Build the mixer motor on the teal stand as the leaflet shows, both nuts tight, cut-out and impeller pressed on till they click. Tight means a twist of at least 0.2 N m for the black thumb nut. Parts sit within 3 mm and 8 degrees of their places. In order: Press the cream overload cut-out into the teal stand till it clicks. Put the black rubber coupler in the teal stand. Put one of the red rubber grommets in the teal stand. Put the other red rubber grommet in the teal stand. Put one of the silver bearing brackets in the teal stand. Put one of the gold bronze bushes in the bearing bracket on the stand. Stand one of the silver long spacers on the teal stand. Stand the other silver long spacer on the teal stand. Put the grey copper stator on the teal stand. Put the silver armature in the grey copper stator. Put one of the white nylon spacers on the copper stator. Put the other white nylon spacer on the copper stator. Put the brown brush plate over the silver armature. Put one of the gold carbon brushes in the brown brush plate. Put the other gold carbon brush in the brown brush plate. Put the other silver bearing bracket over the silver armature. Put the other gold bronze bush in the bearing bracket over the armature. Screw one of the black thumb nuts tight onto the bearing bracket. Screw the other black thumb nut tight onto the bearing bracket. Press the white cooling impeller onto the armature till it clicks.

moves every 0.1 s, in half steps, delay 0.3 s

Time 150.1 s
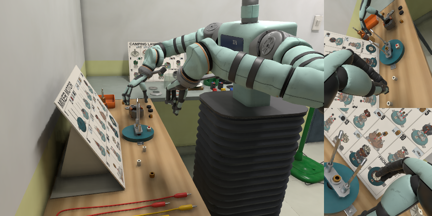C521 R476585482507598483412498452073t512497604i520581605m506584605e499545574 L512567413500600500565500424000t511465605i514457606m505463560e589533359

R494530572519512506500
R495522558513510505500
R497514538509506504500
R499506520506502501500
R500502510
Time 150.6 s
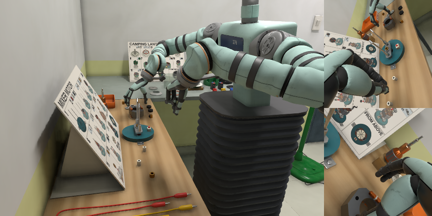C521 R474595504500600500408500462071t513498604i520581605m505582605e504543587 L512566413500600500565500424000t511465605i514457606m505463560e589533359

hold
hold
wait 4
R500518502t500503500i500496500m500496500
R498536502t500507501i500497500m500498500
R498536500t500503500i500498500
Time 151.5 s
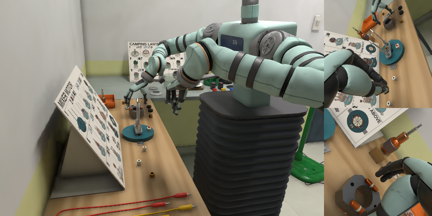C521 R473597509499600504407500463072t513498604i520581605m505582605e506543590 L512566413500600500565500424000t511465605i514457606m505463560e589533359

R502528500t500501500i500499500m500498500
R502514502
hold
hold
Rt500504500i500497500m500497500
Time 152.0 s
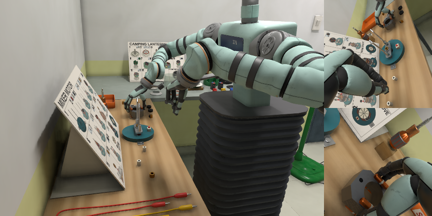C521 R472605508499600504407500463065t513502604i520578605m505579605e507548589 L512567413500600500565500424000t511465605i514457606m505463560e589533359

Rt500506500i500495500m500495500
Rt500506500i500495500m500495500
Rt500506500i500495500m500495500
Rt500501500i500499500m500499500
Rt500508500i500497500m500497499
Rt501515499i500493500m500493499
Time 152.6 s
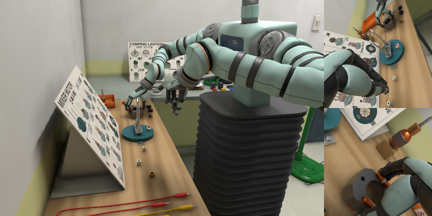C521 R472605508499600504407500463056t513505604i520573605m505573605e507548589 L512566413500600500565500424000t511465605i514457606m505463560e589533359

Rt501521498i499490500m500490499
hold
Rt501521498i499489500m500489499
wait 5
R502480500
R503462497
R505440477502504500500
R510422457502508500500
R513414443500508500500e460470444
R515414436500508500500e458464433
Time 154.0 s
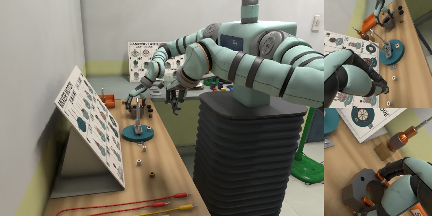C521 R472602508499600504407500463053t513507605i520572606m506572606e506546589 L512567413500600500565500424000t511465605i514457606m505463560e589533359

R515416434500510500500e460460425
R515416436500510500500e462454422
R515418436500510500500
R513424433500510500500
R513444425
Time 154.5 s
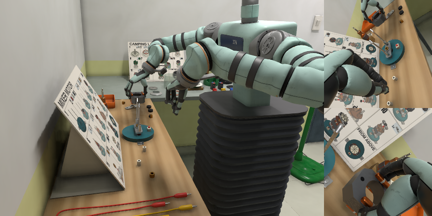C521 R475581493499600504404500471053t513507605i520572606m506572606e496538573 L512566413500600500565500424000t511465605i514457606m505463560e589532359

R512468419500504502500
R511492416
R510510422
R507518452
R504518484
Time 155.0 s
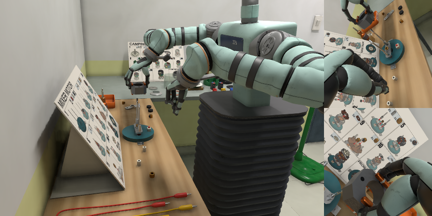C521 R478566475499600505402500478053t513507605i520572606m506572606e490526549 L512567413500600500565500424000t511465605i514457606m505463560e589533359

R504510501
hold
hold
hold
hold
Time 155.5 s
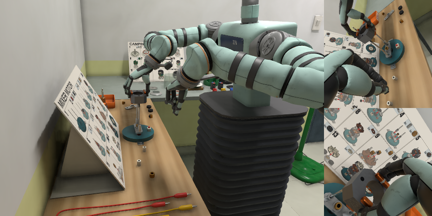C521 R479570460499600505402500479053t513507605i520572606m506572606e491528538 L512567413500600500565500424000t511465605i514457606m505463560e589533359

hold
hold
hold
R502494502
hold
hold
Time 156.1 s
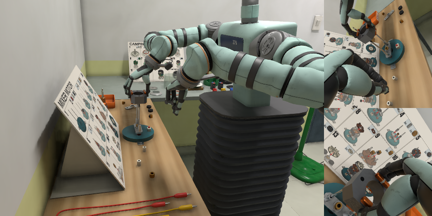C521 R479570461499600505402500479053t513507605i520572606m506572606e491529538 L512567413500600500565500424000t511465605i514457606m505463560e589533359

hold
R501496504
hold
R501498504
R502502502
R502502502
R502500502
hold
